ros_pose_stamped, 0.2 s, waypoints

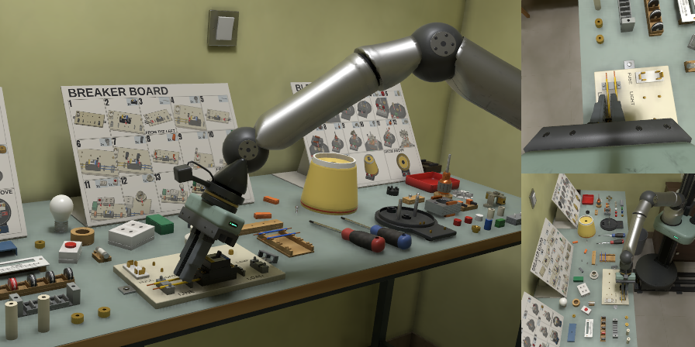R 760 118 41, 35 30 -89, 65 -76 0, 9. Camera 601 1122 500, 5 -96 -27, -99 -7 9
pose: {position: {x: 0.7597, y: 0.1185, z: 0.0414}, orientation: {x: -0.911, y: -0.337, z: -0.222, w: 0.081}}
gripper: {position: 0.0090}

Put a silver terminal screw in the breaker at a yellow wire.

pose: {position: {x: 0.7597, y: 0.1184, z: 0.0564}, orientation: {x: -0.912, y: -0.336, z: -0.220, w: 0.081}}
gripper: {position: 0.0170}
